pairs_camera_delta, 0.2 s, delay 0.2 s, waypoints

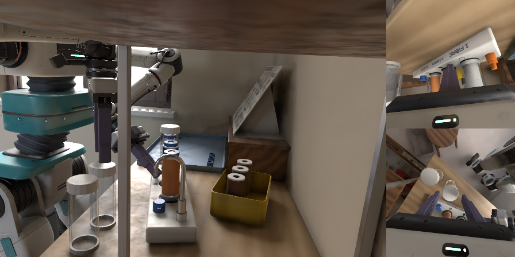R -203 52 648, -5 98 21, -40 -22 89, 71. L -111 135 871, 64 72 -27, 52 -15 84, 0. Base. Camera 381, 5 -98 -21

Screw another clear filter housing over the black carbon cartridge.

R: position x=-3 y=+49 z=+11 rotation rx=+0.0 ry=+0.0 rz=-0.1 | L: position x=+1 y=+3 z=+2 rotation rx=+0.5 ry=-0.4 rz=+0.6 | base forward=+0 left=+0 turn_left=+0.0
